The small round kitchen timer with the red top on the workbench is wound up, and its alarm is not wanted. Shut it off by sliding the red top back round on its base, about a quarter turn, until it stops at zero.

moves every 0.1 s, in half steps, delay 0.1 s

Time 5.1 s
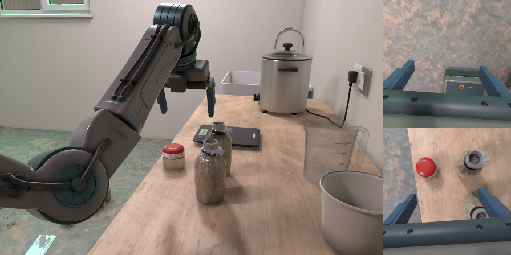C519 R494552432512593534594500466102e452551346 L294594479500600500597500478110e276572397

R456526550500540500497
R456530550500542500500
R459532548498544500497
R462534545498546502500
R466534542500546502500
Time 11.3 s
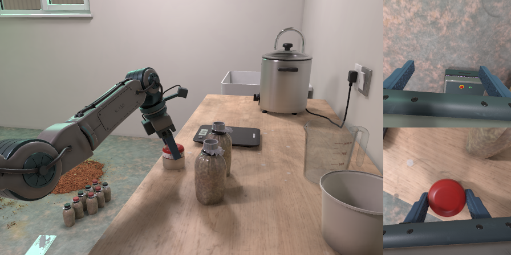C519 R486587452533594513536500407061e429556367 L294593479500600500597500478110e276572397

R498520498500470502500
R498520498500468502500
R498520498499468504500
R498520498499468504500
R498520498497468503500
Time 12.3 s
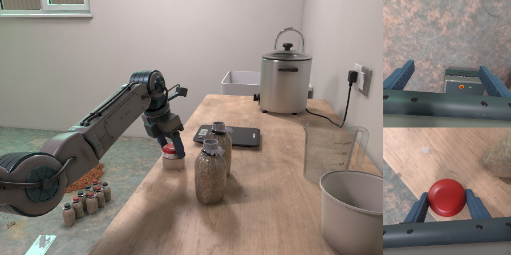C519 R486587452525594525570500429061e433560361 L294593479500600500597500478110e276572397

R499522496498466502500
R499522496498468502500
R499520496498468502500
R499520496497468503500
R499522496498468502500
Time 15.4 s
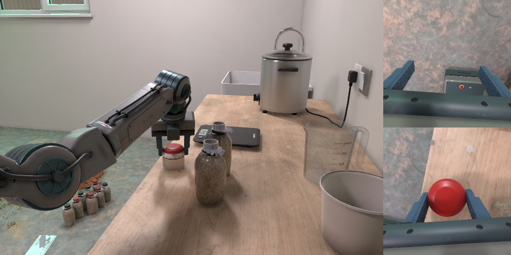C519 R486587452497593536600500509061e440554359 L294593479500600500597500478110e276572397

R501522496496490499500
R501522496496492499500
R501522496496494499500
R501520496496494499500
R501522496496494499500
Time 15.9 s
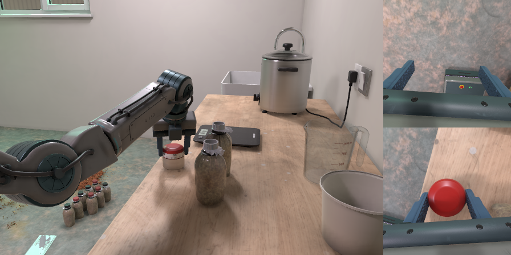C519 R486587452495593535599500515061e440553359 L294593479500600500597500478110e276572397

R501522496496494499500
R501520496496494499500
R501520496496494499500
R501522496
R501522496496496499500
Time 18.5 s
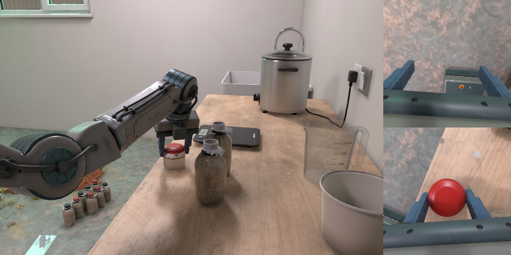C519 R486587453490593534596500527061e441551360 L294593479500600500597500478110e276572397

R497496497500500500520
hold
hold
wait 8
R497492497
R495484495
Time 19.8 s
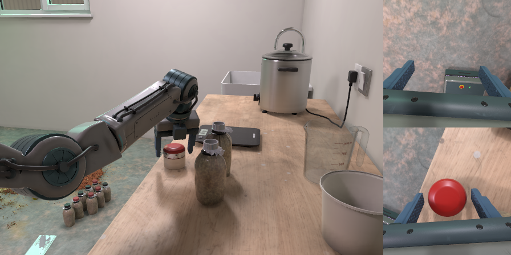C519 R486587453490593534596500527081e441551360 L294594479500600500597500478110e276572397

R494470490
R494454489
R493438484
R492428480500500500507
R489422473
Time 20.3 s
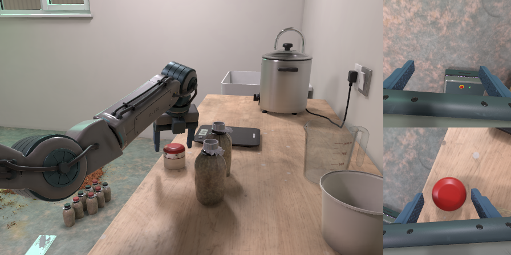C519 R486578451490593534596500527081e442550359 L294594479500600500597500478110e276572397

R487418466500500500518
R484418460
R481420453500500500529
R478424448
R479430446
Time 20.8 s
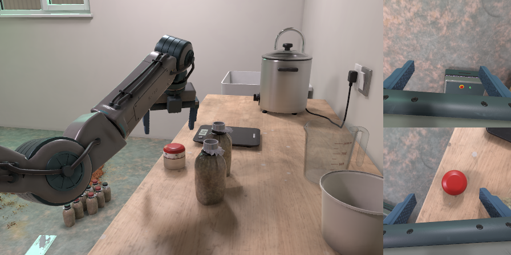C519 R483564444491593534596500526110e446551354 L294594479500600500597500478110e276572397

R478438448
R481450455
R483462464
R487474475
R491484484
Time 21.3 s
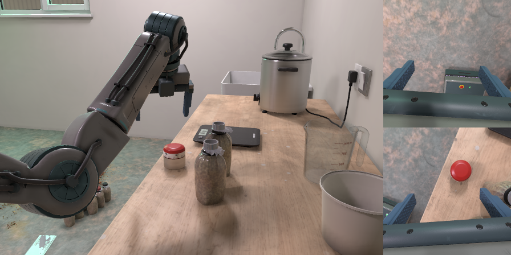C519 R480554435491593535596500526110e449552350 L294593479500600500597500478110e276572397

hold
hold
hold
hold
hold
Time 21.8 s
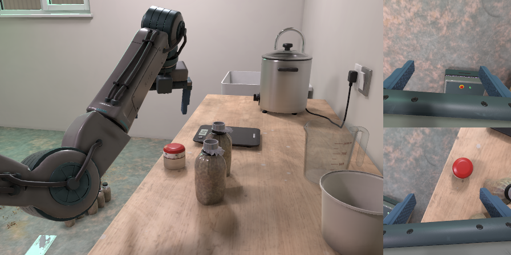C519 R479553434490593534596500526110e450552349 L294594479500600500597500478110e276572397

hold
hold
hold
hold
hold
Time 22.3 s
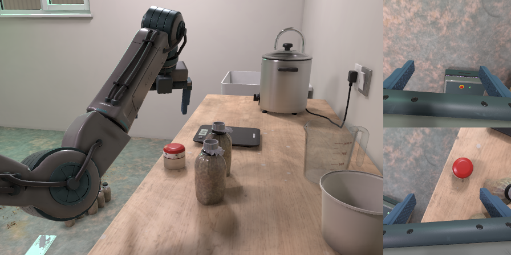C519 R479553434490593534596500526110e450552349 L294594479500600500597500478110e276572397

hold
hold
hold
hold
hold
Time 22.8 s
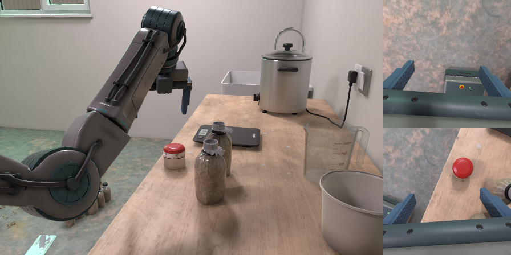C519 R479553434490593534596500526110e450552349 L294594479500600500597500478110e276572397

hold
hold
hold
hold
hold
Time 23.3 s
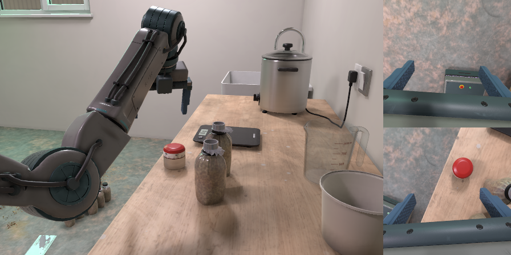C519 R479553434490593534596500526110e450552349 L294594479500600500597500478110e276572397

done
